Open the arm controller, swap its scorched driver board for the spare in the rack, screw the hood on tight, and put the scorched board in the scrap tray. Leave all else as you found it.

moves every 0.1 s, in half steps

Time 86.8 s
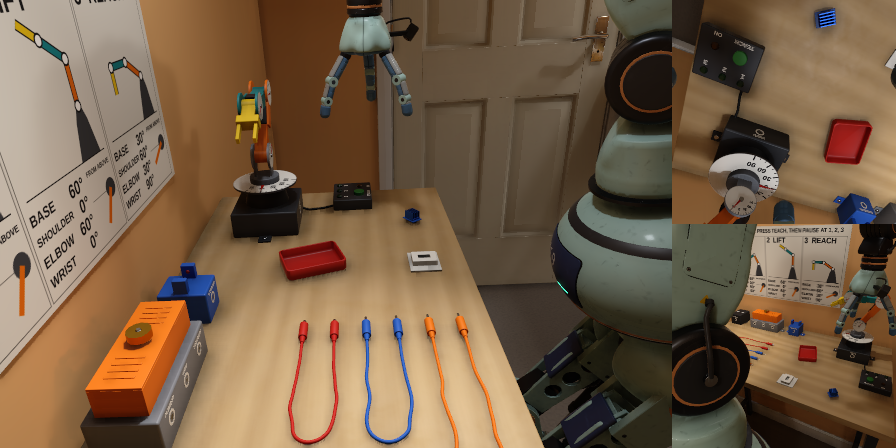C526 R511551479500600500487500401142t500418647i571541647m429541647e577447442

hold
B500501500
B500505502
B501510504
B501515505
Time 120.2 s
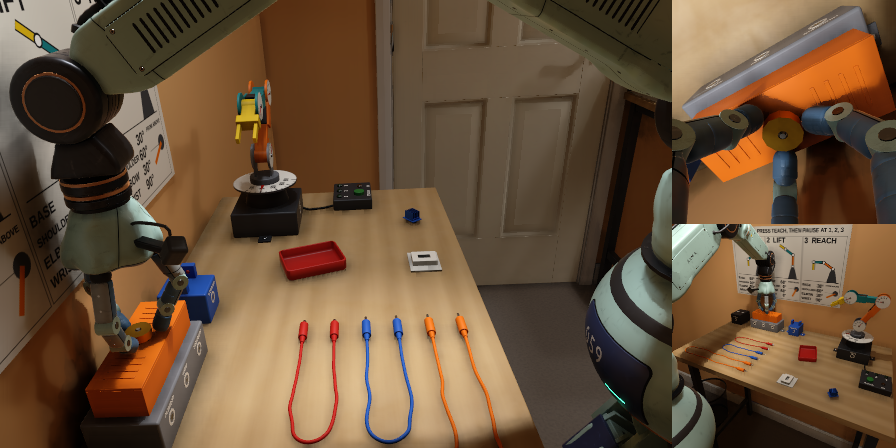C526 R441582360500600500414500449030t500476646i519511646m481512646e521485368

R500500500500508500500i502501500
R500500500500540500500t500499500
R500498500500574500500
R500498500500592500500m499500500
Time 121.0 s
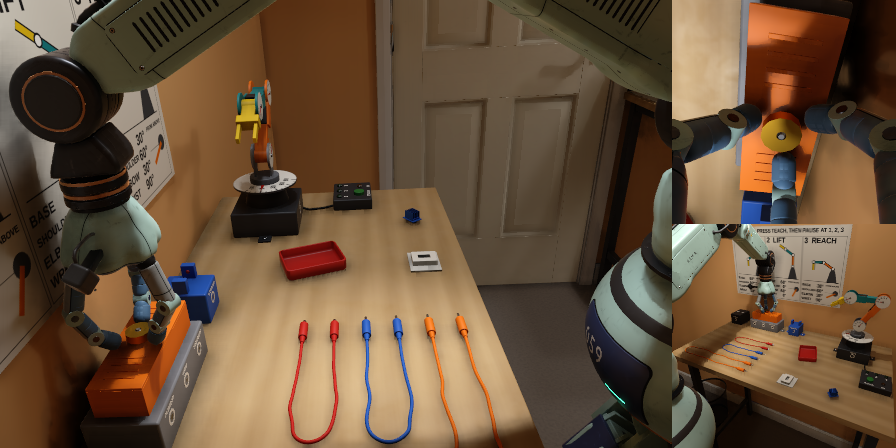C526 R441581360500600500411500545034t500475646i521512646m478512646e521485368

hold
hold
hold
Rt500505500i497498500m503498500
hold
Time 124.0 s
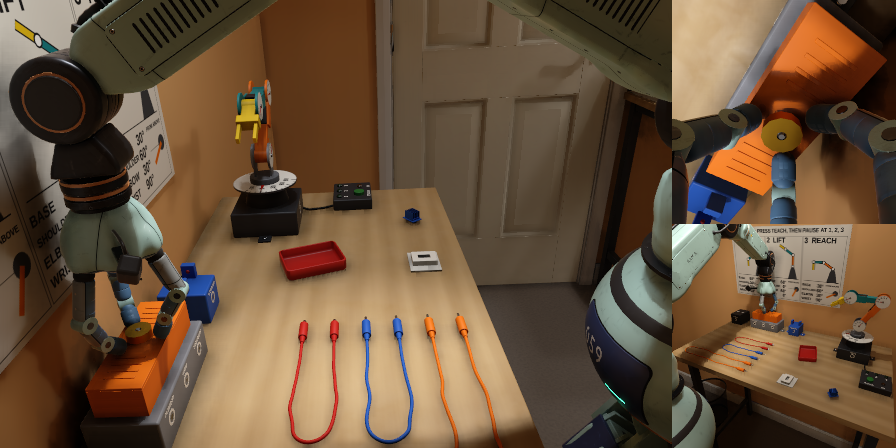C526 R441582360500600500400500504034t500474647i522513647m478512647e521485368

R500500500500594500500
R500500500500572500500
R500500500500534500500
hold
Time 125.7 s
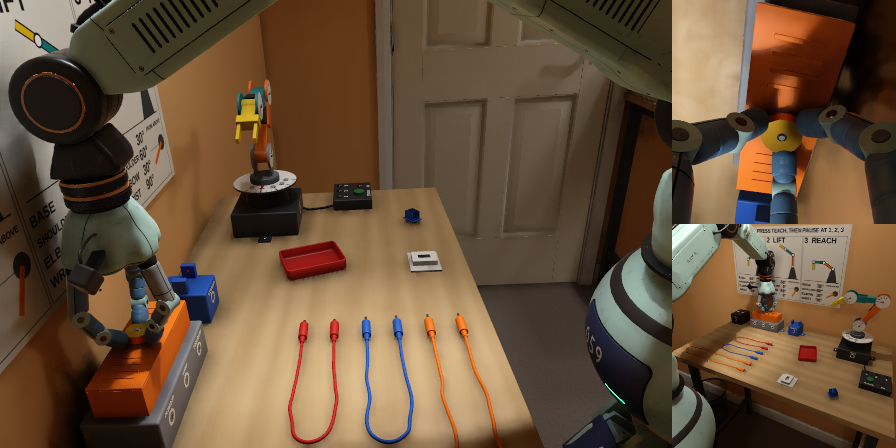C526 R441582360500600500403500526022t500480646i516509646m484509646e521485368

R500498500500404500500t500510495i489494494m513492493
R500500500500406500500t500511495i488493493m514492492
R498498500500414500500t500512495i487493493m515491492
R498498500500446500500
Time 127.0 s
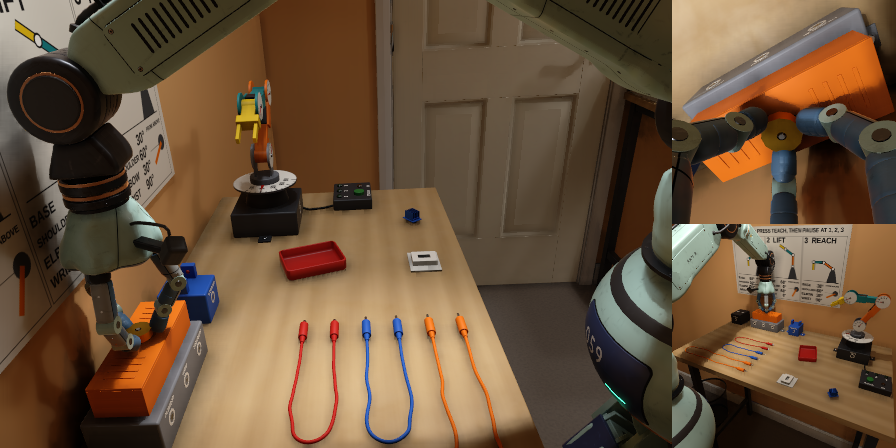C526 R441581360501600500414501449023t500479646i517508646m484509646e521486367

Rt500497500i502502500m497502500
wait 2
Rt500501500
Rt500499500i502501500m498501500
Ri502502500
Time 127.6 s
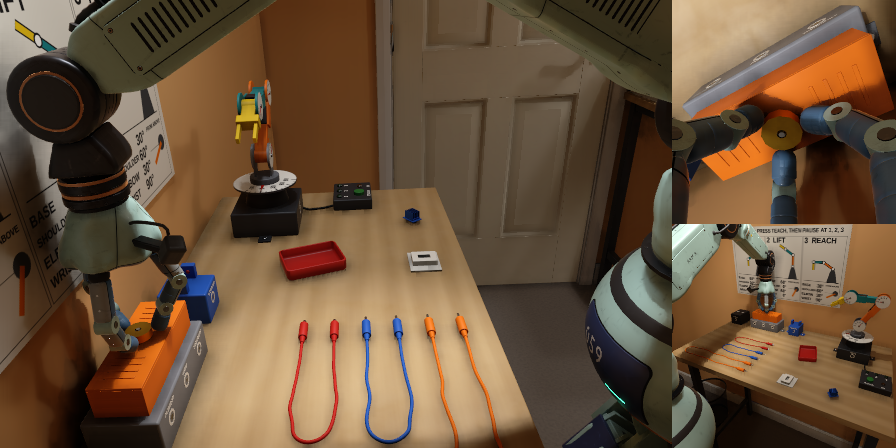C526 R441581360500600500414500450029t500476646i519510646m481511646e520486368

R500500500500506500500i502502500m498501500
R500500500500540500500
R500500500500576500500m499501500
R500500500500590500500
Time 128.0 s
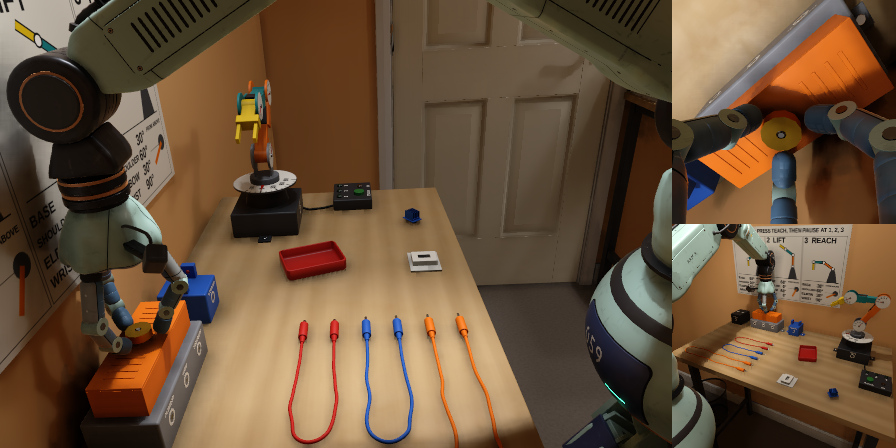C526 R441581360500600500403500477033t500475646i521512646m479512646e520486368

R500500500500594500500
R500500500500594502500
R500500500500588502500
R502500500500554500500
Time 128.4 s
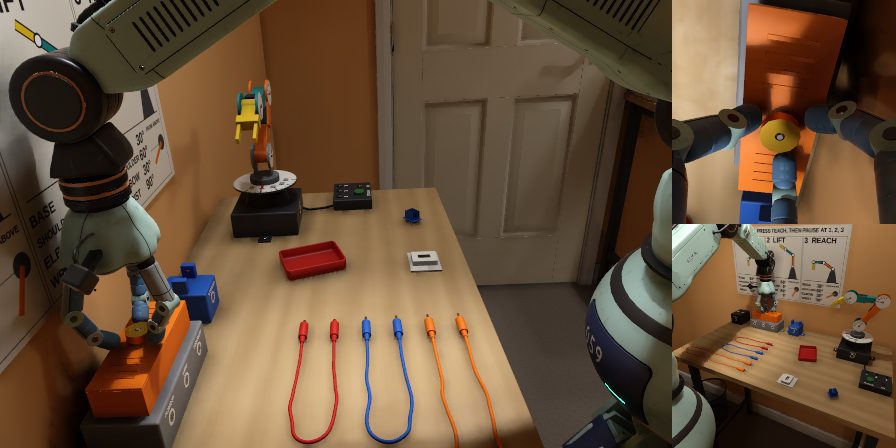C526 R441581360500600500411500545034t500475646i521512646m478513646e521485368

R502500500500520500500
R500500500
Rt500504500i497498500m504497500
hold
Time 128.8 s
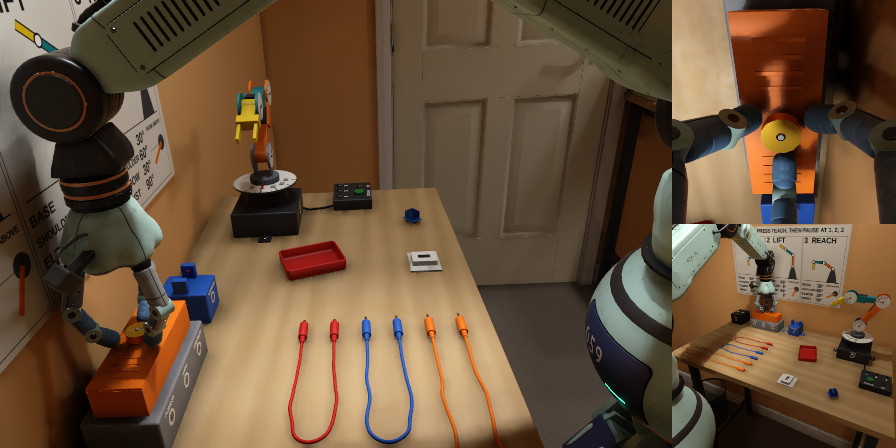C526 R441581360500600500415500553033t500475646i521512646m479513646e521485368

Rt500504500
Rt500504500i497498500m504498500
Rt500499500i497498501m504498500
Rt500499500i497498501m499500500
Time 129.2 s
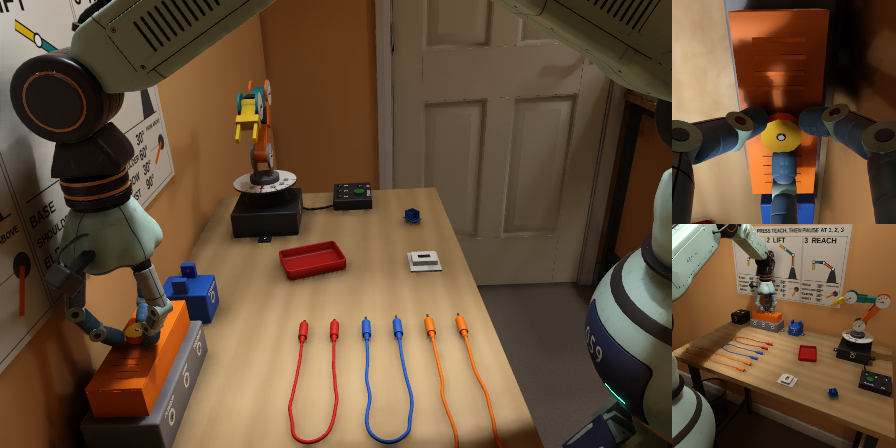C526 R441581360500600500415500552025t500479647i517510646m482510647e521485368

Rt500504499i497499499m504497498
Rt500510497i492496495m510494495
Rt500511496i491495494m512493494
Rt500509496
R498500500500494500500
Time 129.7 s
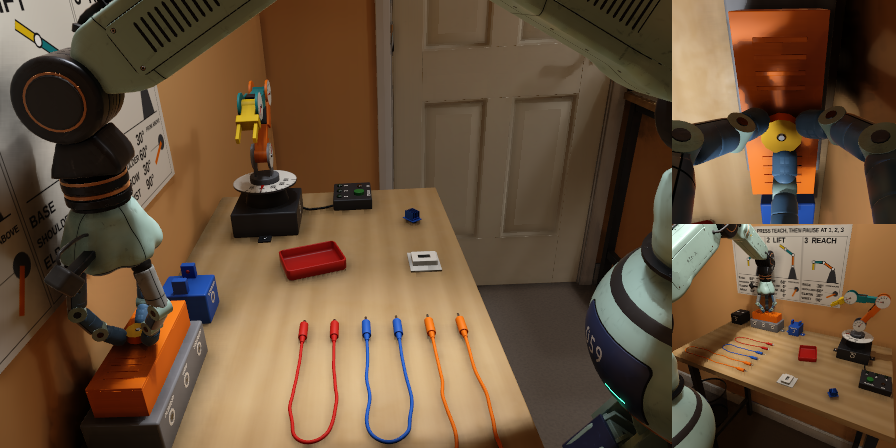C526 R441581360500600500414500552021t500480646i515509645m484510646e521485368

R498500500500460500500
R500500500500424500500t500509496i492494496m512493494
R500500500500408500500t500511495i491493495m514493493
R500500500500408500500t500512495i489492494m515492492
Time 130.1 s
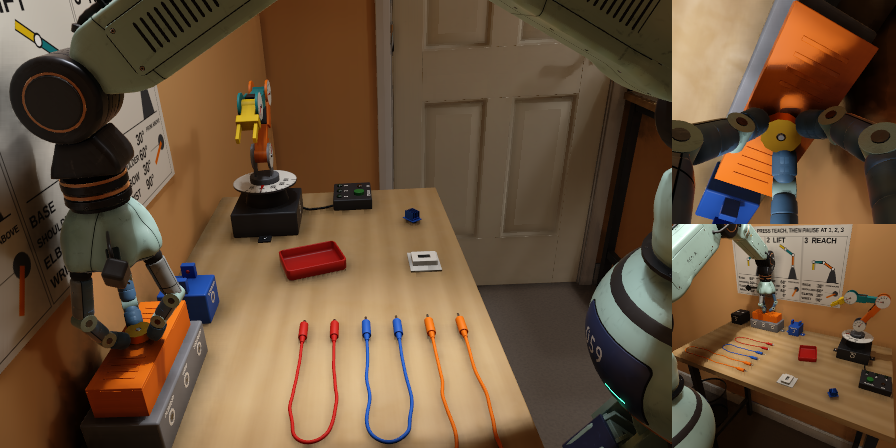C526 R441581360500600500400500499021t500480646i515509645m484510646e521485368

R500502500500406500500t500513494i488492493m515491492
R498502502500410500500t500510496i491494495m511493494
R498500502500446500500t500503499i497498499m504498499
R500500502500482500500t500499500i501501500m499501500
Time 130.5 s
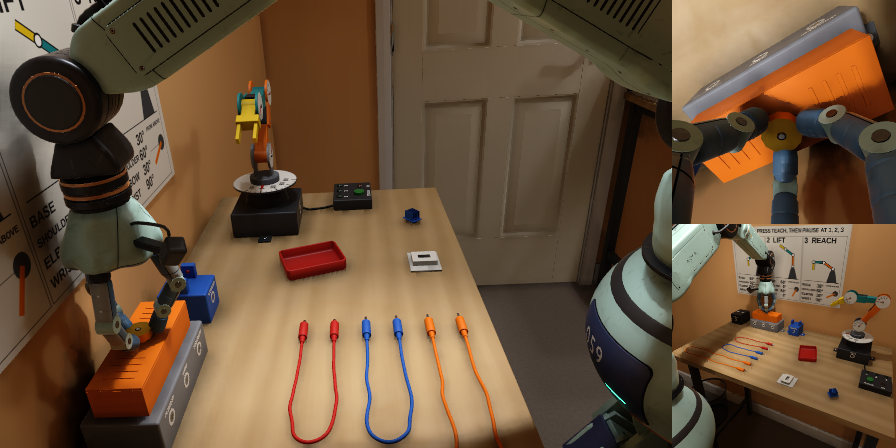C526 R441581360500600500414500450022t500479647i516509646m485510646e521485368

Rt500497500i502502500m497502500
Rt500496500i503502500m496502500
hold
hold
Ri502501500m498501500
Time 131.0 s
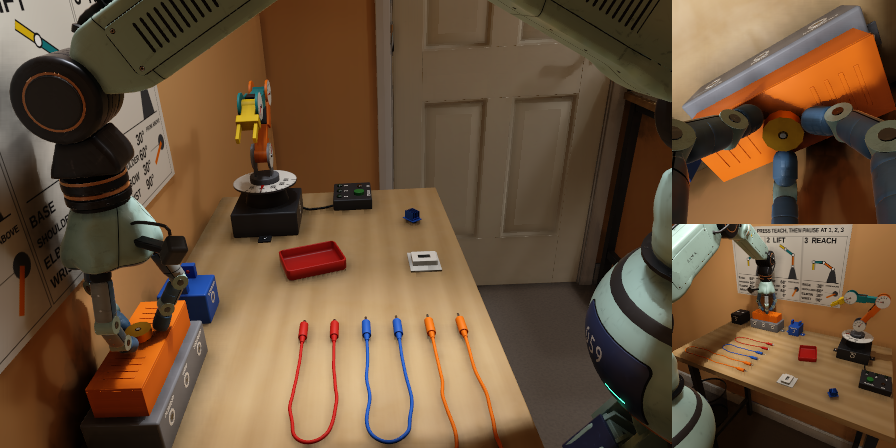C526 R441582360500600500414500450031t500475647i520511646m480513646e521485368

Rm498500500
Ri502501500m498500500
R500500498500506500500i502501501
R500500498500540500500t500499500
R500500500500576500500
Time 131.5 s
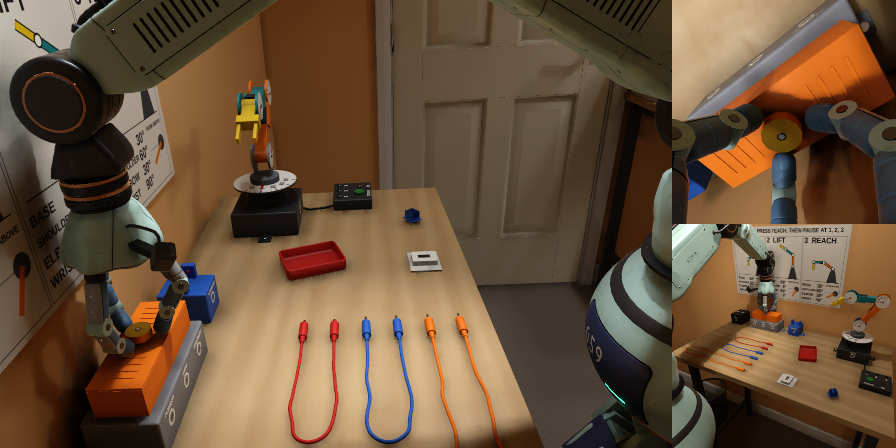C526 R441582360500600500405500469034t500475647i522512647m479512646e521485368

R500500502500590500500
R500500502500594500500m499500500
R500500500500596500500
R500498500500590500500
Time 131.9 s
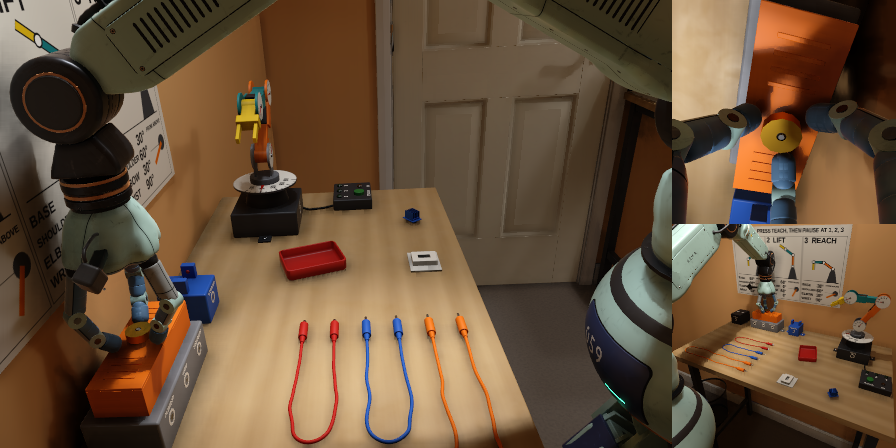C526 R441582360500600500408500538035t500474647i522513647m478512646e521485368

R500498500500554500500
R498500500500518500500
hold
Rt500505500i495497500m504498500
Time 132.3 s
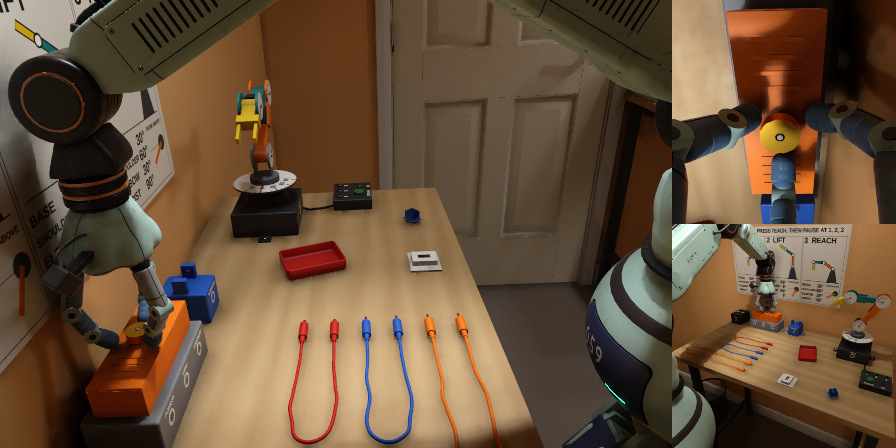C526 R441581360500600500415500553035t500474647i522512647m478512646e521485368

hold
Rt500505500i495497500m504498500
Rt500500499i496498500m504498500
R500500500t500499500m504498500
Rt500506498i494497497m505497498
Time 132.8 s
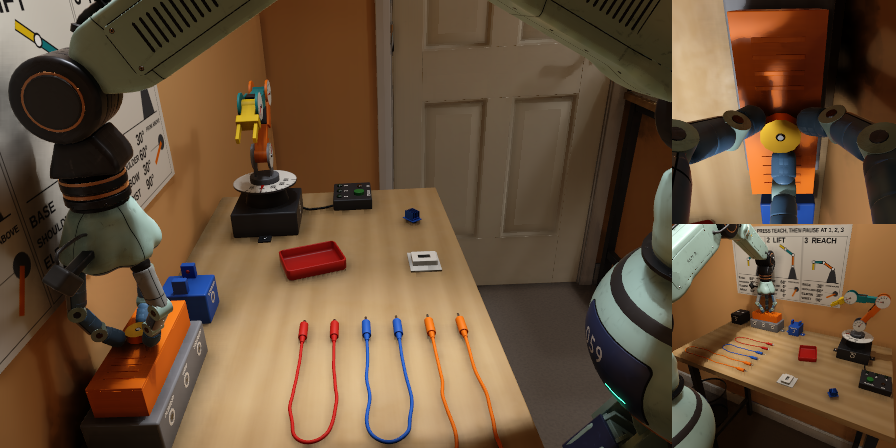C526 R441581360500600500415500552024t500477647i516509647m482510647e521485368

Rt500511496i490494494m509495495
Ri491495495m509495495
R500500500t500510496i490494495m511494494
hold
R500500500500494500500
R500500500500460500500
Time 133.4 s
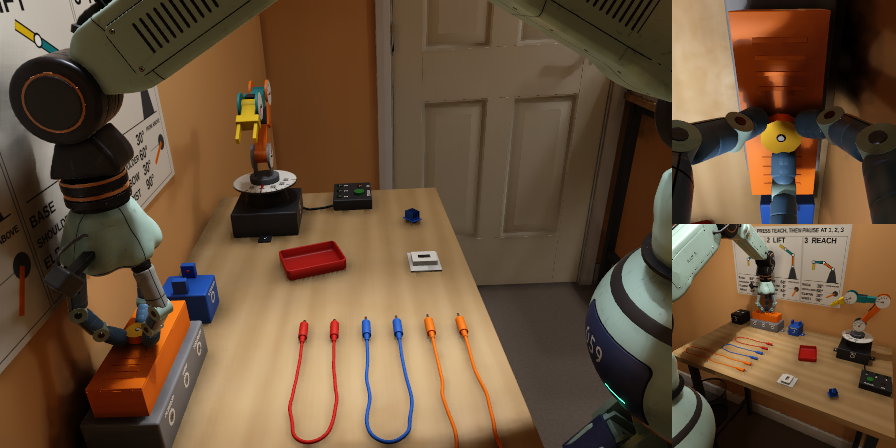C526 R441582360500600500414500551022t500479646i514509646m483510646e521485368

R502500500500424500500
R502500502500410500500t500510496i490494494m512494494
R500500502500406500500t500511495i488493493m513493493
R500500502500404500500t500512495i486492492m514492493
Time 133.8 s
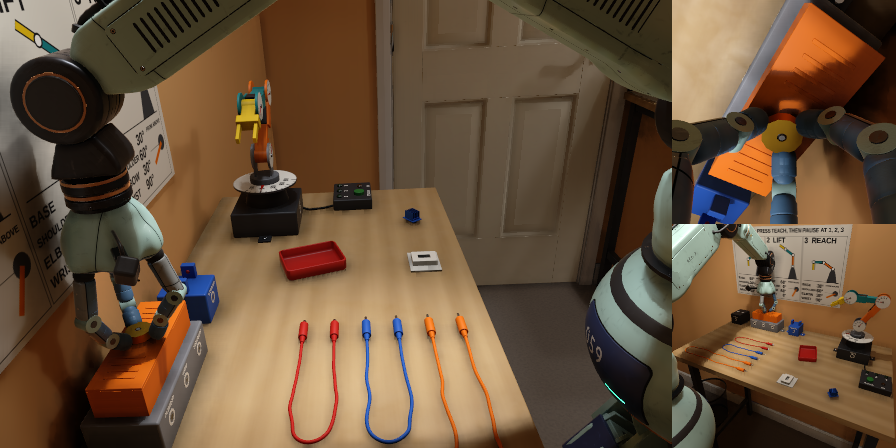C526 R441582360500600500400500498022t500479646i515509646m483510646e521485368

R500498502500414500500t500513494m515492492
R500498502500446500500i485491492
R500500502500480500500
hold
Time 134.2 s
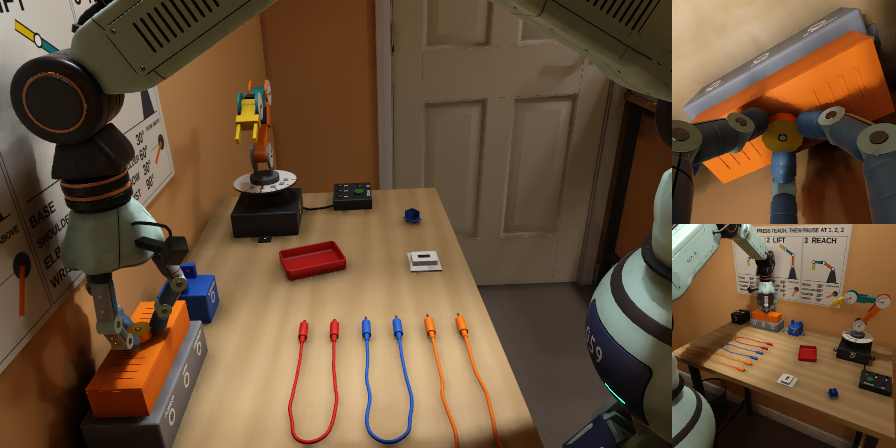C526 R441582360500600500414500450021t500480646i515509646m484509646e521485368

hold
Rt500509497i488493494m511495495
Rt500503499i496497498m504498498
R498498502t500499500i501500500m499500500
Rt500497500i503502500m497501500
Rt500497500m497502500
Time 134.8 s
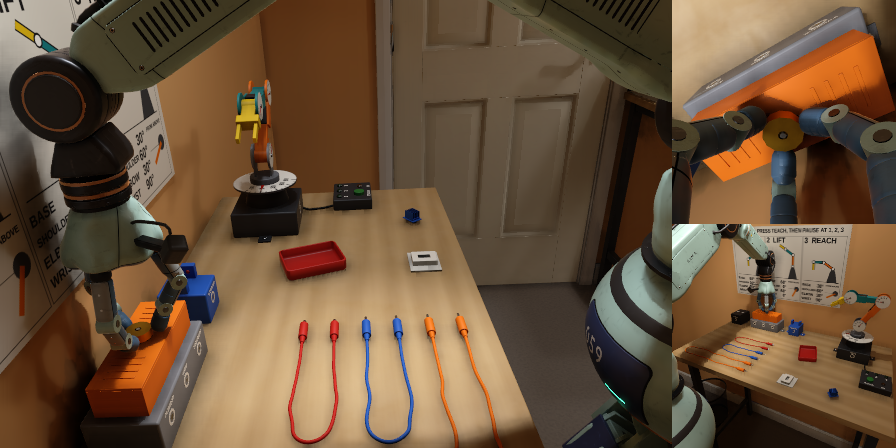C526 R441581360500600500414500449026t500477646i518511646m482510646e521485368

hold
Ri501501500m499501500
hold
Ri503501500m499500500
Rt500499500i503501500m498501501
R500500500500508500500
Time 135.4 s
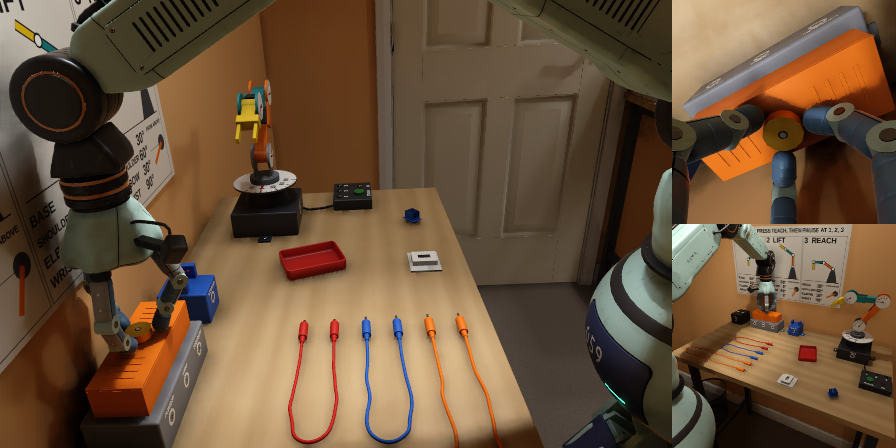C526 R441581360500600500414500449031t500476646i520512646m480512646e521485368

R500500500500540500500
R500500500500576500500
R500500500500592500500i501500500
R500500500500594500500
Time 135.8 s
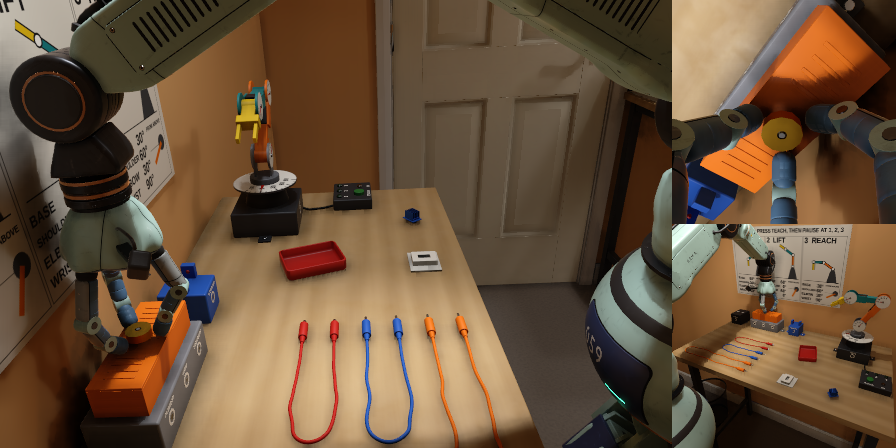C526 R441581360500600500401500486033t500475646i521513646m479512647e521485368

R500500500500594500500
R500500500500588500500
R500500500500554500500
hold
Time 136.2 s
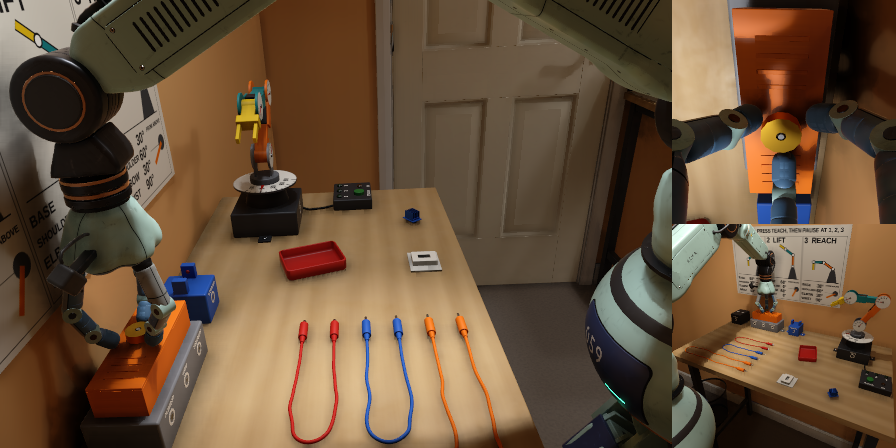C526 R441581360500600500414500552034t500475646i522513646m479512647e521485368

R500500500500502500500
Rt500505500i496498500m504497500
hold
Rt500505500i496498500m505497500
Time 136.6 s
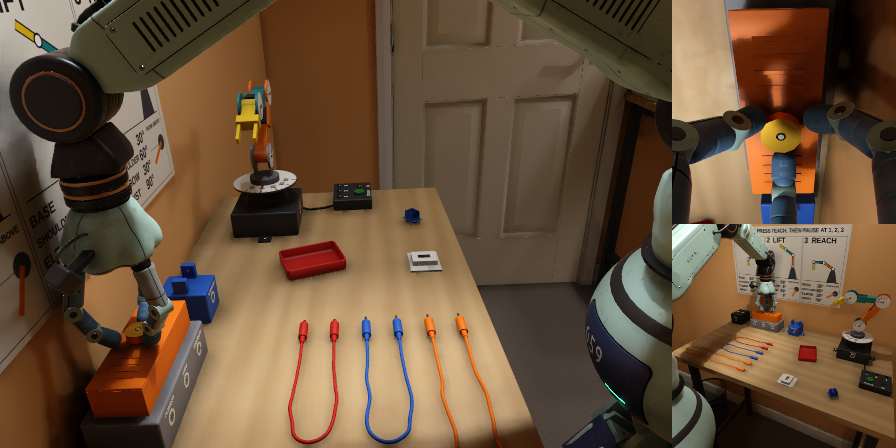C526 R441581360500600500415500552030t500477646i521512646m480511647e521485368

Rt500499500i496498500m504498500
Rt500501500i498499500m501500500
Rt500506498i495497498m506496497
Rt500512495i489494494m512493493
Rt500514494i485491492m516491491
Rt500509496i491495495m511494494
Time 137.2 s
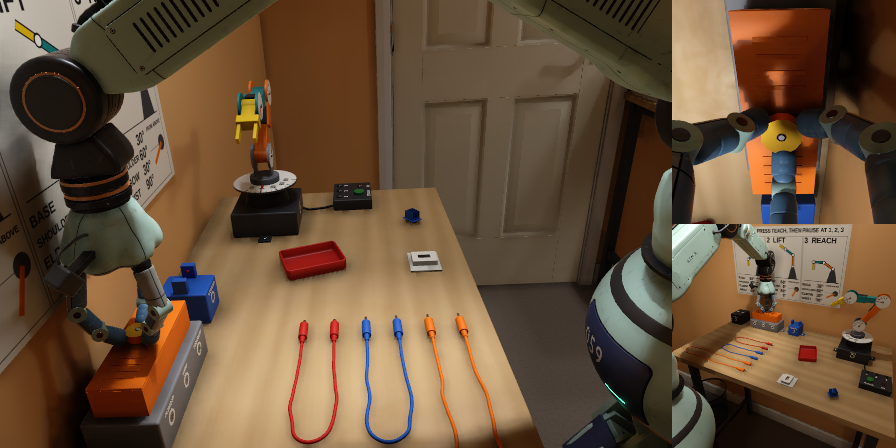C526 R441581360500600500415500552021t500480646i516509646m484509646e521485368

Rm510494495
R500500500500494500500i492495496
R500500500500460500500
R500500500500424500500
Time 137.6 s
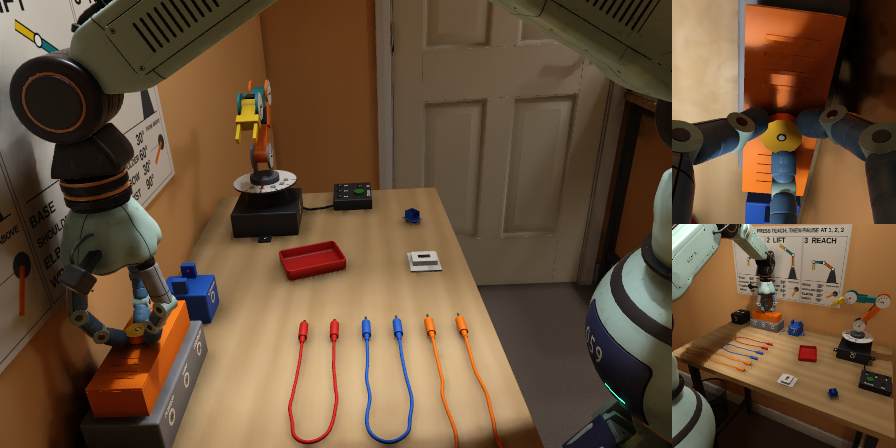C526 R441581360500600500409500541022t500480646i516509646m484509646e521485368

R500500500500408500500t500510496i491494495m511493494
R500500500500406500500t500511495i490493494m513492493
R500500502500404500500t500512494i488492493m514491492
R500500502500412500500t500510496i490494495m511493494
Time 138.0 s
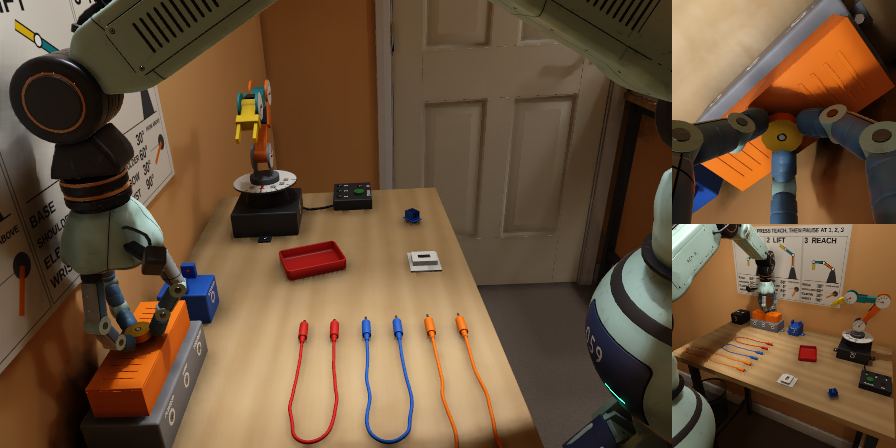C526 R441582360500600500407500463021t500480646i516509645m484509646e521485368

R500500502500446500500t500503499i496498499m504498499
Rt500499500i501501500m499500500
Rt500497500i502502500m497501500
Rt500496500i503502500m496502500
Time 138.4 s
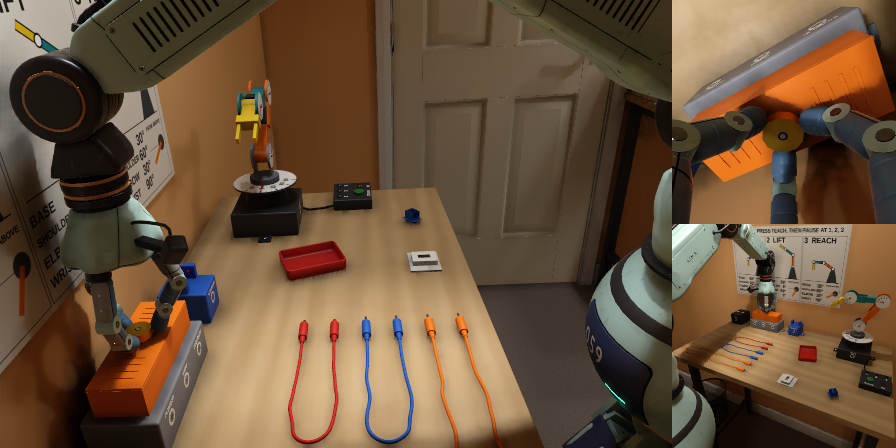C526 R441581360500600500414500449026t500478646i518511646m483510646e521485368

R500500500
hold
Ri501501500m498501500
Ri501501500m498501500
Rt500499500i502501500
R500500500500506500500
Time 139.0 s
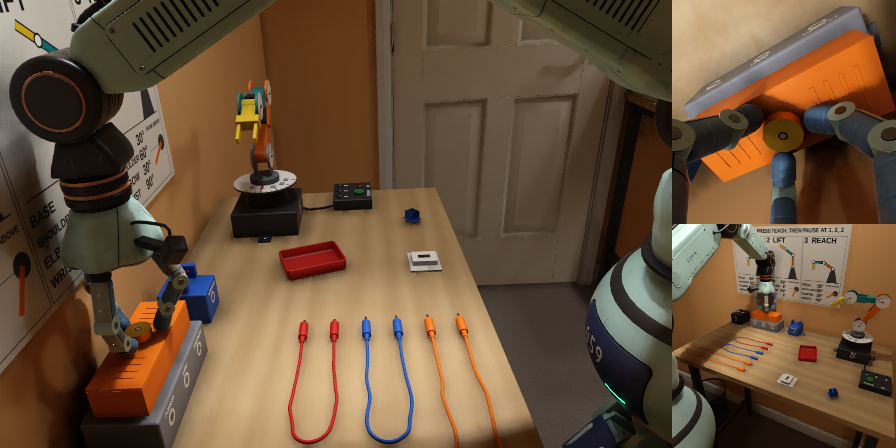C526 R441581360500600500414500450033t500475646i521512646m479512646e521485368

R500500500500540500500
R500500500500576500500
R500500500500590500500
R500500500500594500500
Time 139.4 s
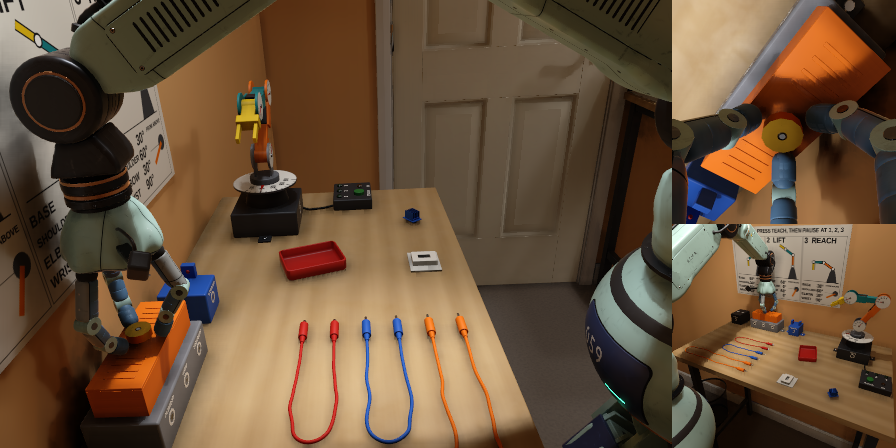C526 R441581360500600500400500495034t500475647i522513646m478512646e521485368

R500500500500592500500
R500500500500588500500
R500500500500554500500
R500500500500518500500
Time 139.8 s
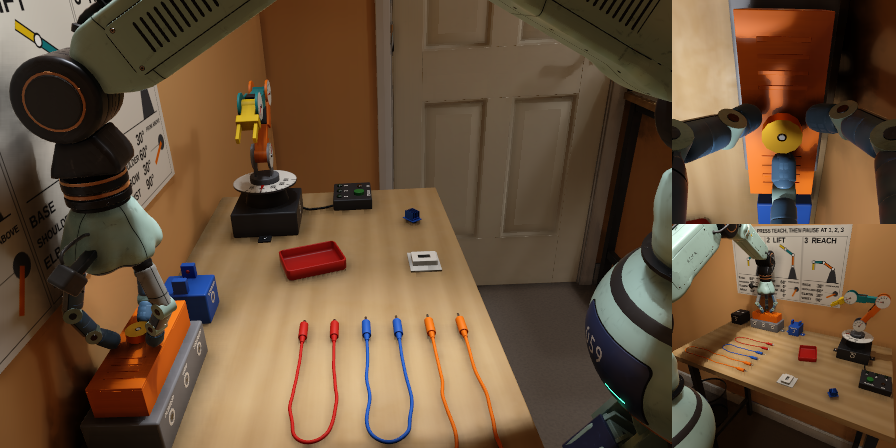C526 R441581360500600500414500551034t500475647i522513646m478512646e521485368

hold
R500500500500500500500t500505500i496498500m504498500
hold
Rt500505500m504498500
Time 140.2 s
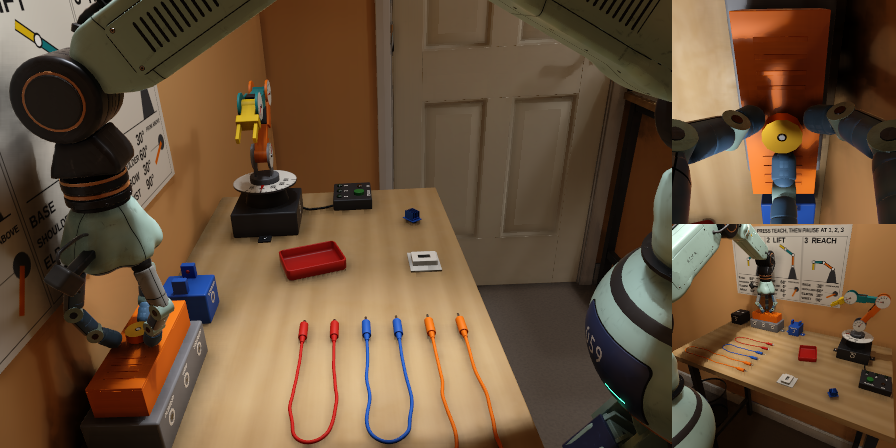C526 R441581360500600500415500552028t500478647i520511646m481511646e521485368

Rt500505500i496498500m504498500
Rt500499500m504498500
Rt500502499i499499499m502498499
R500502500500494500500t500507497i494496497m507495496
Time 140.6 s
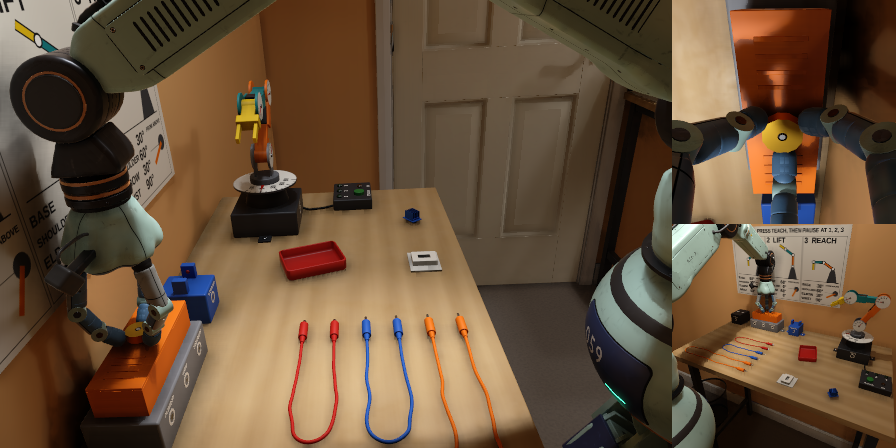C526 R441581360500600500415500552025t500479647i517510646m483510647e521485368

R500502500500460500500t500512495i489494494m512492493
R500500500500424500500t500512495i488493494m514492493
R498498500500408500500t500510496i491493495m512493494
R498498500500406500500t500511495i490492494m513493493
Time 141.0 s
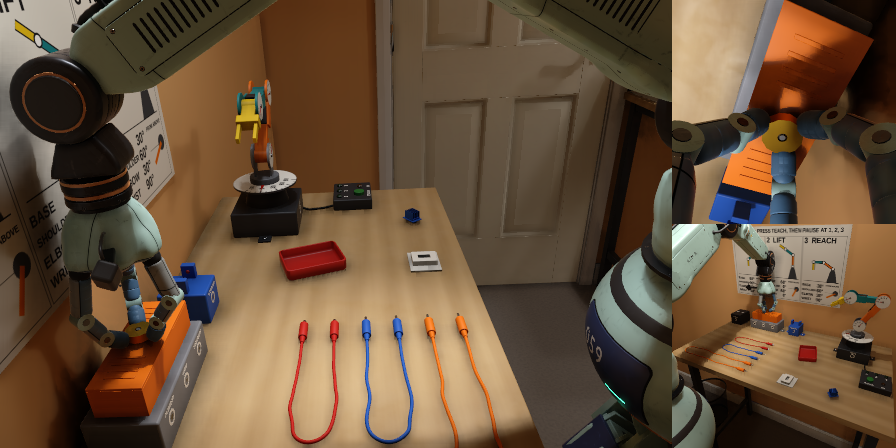C526 R441582360500600500401500516021t500481646i515510645m484509646e521485368

R500498500500406500500t500513494i488491493m515492492
R500498502500412500500i488492493
R500498502500446500500
R500498502500480500500m514491492
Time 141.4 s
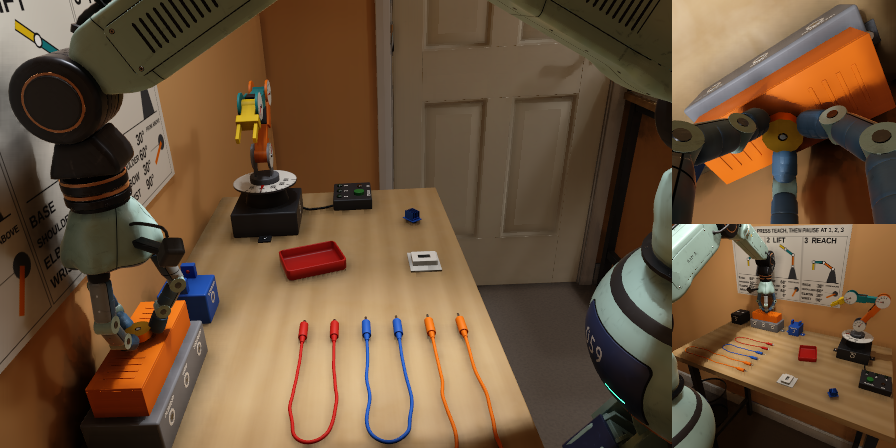C526 R441582360501600500413500451021t500481646i515509645m485510646e521485368

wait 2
Rt500510496i491493495m510493495
Rt500503499i497498499m504498499
Rt500499500i501501500m499501500
Rt500497500i502502500m497502500
R498500500t500496500i503502500m496502500
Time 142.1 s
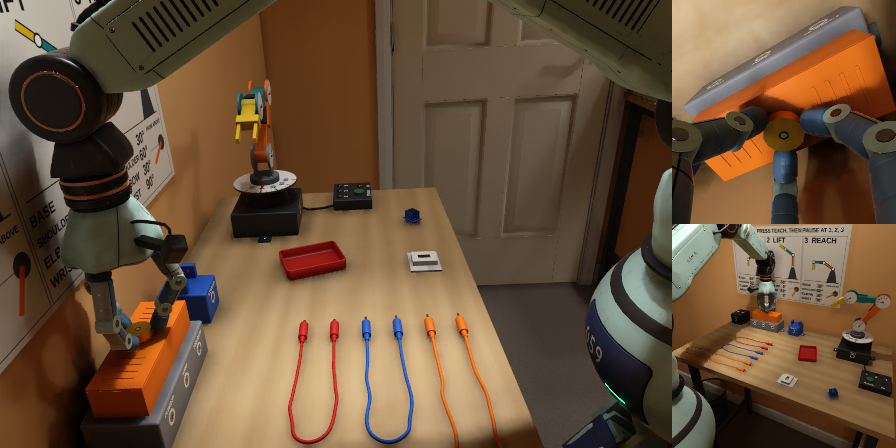C526 R441581360500600500414500449025t500479647i518511646m483511646e521485368

Rm497501500
Rm498501500
Rt500499500i502501500m498501500
Rt500499500
Rt500499500
R500500500500506500500i501500501m499500500
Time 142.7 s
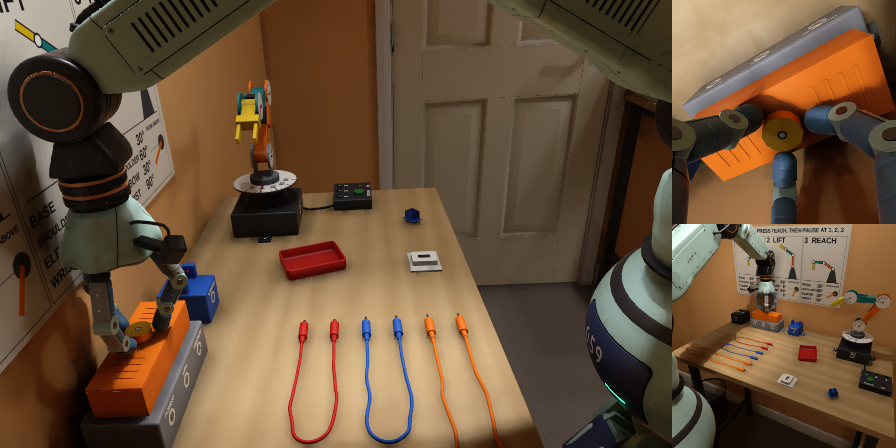C526 R441581360500600500414500449033t500475647i521513646m479513646e521486368

R500500500500540500500i501500501
R500500500500576500500
R500500500500592500500
R500500500500594500500
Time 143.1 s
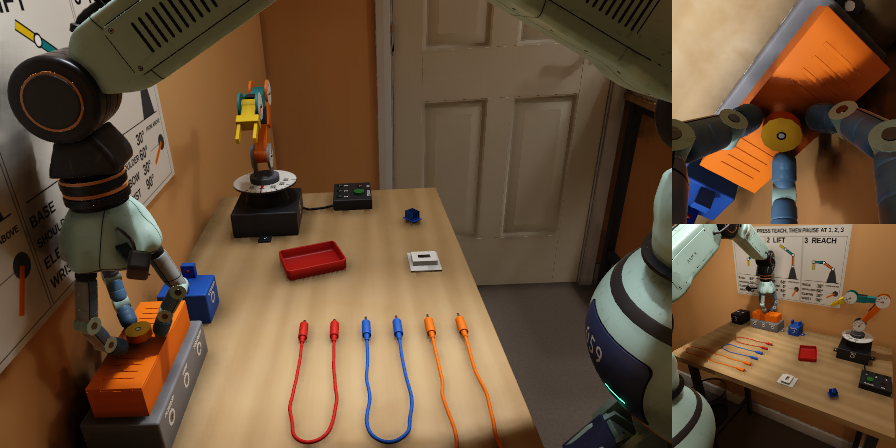C526 R441581360500600500400500495034t500475647i522513647m479513646e521486368

R500498500500594500500
R500498500500588500500
R500500500500556500500
hold
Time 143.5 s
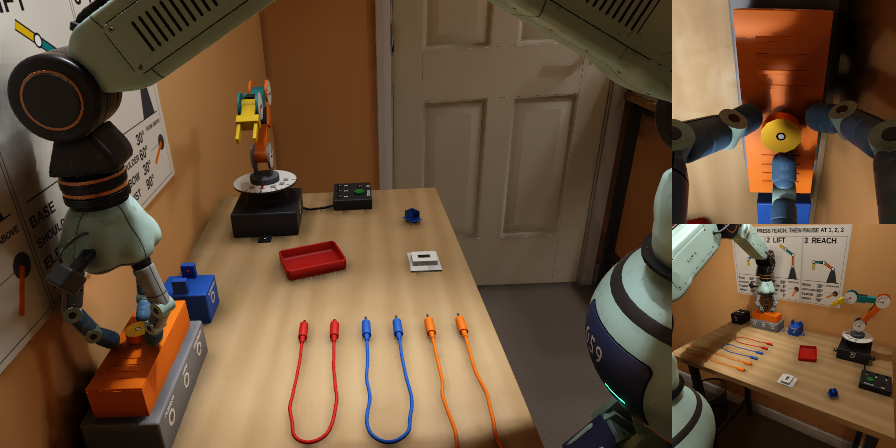C526 R441581360500600500414500551034t500475647i522513647m479513646e521485368

hold
R500500498500500500500t500505500i495497500m504498500
hold
R500500500t500505500i495497500m504498500
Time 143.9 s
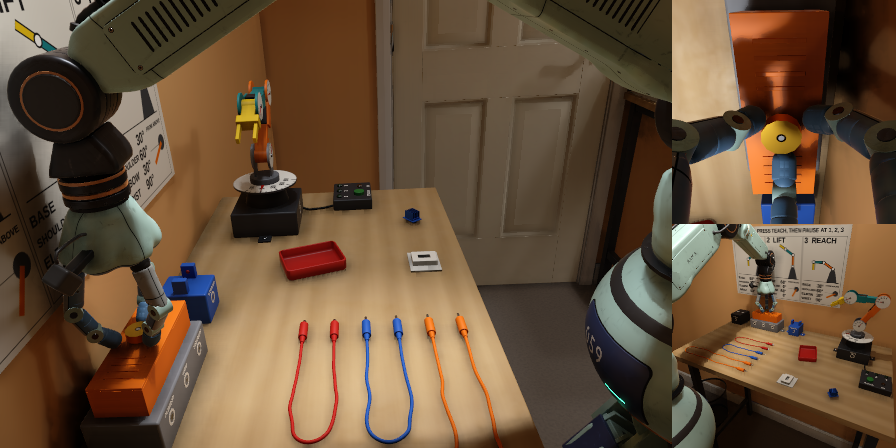C526 R441581359500600500415501552028t500478647i519511647m481511646e521485368

Rt500500499i496498500m504497500
Rt500504498i496497498m504497498
Rt500508497i492495496m508495496
Rt500509497i491495495m509495495
R500500500t500510496i491495495m510494495
